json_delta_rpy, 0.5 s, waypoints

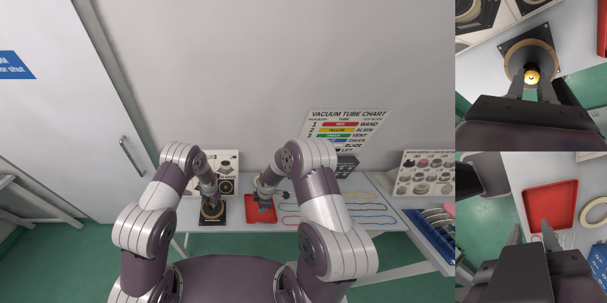R 380 -157 1009, 0 0 -100, 100 1 0, 42. L 420 88 961, 1 0 -100, -53 -85 0, 29. Base. Camera 26 1 1713, 73 1 -69, 1 -100 0

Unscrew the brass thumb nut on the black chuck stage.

{"right": {"position": {"x": -0.3, "y": -0.4, "z": 0.1}}, "left": {"position": {"x": -1.2, "y": -0.9, "z": -0.3}, "rotation": {"roll": 0.0, "pitch": 0.1, "yaw": -30.7}, "grip": 0.43}}
